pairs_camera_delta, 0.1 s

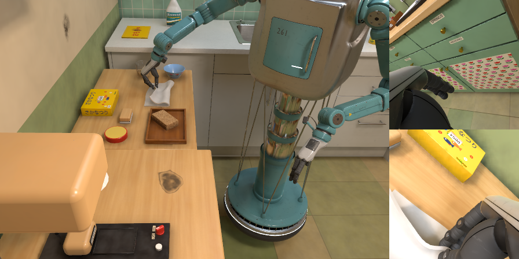R -203 -214 1460, 22 80 56, -98 16 15, 0, tips 15 33 125, 23 47 125, 7 48 126. L 391 153 1101, -3 82 57, 68 -40 61, 96, tips 15 12 123, 21 -106 124, 4 -106 125. Camera 1519, 3 -82 -58

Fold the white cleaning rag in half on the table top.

R: position x=+0 y=+0 z=+0 rotation rx=+0.0 ry=-0.2 rz=+0.2 thumb thumb_x=+1 thumb_y=+14 thumb_z=-4 index index_x=-1 index_y=-4 index_z=-1 middle middle_x=-1 middle_y=-6 middle_z=-4 | L: position x=+0 y=+0 z=+0
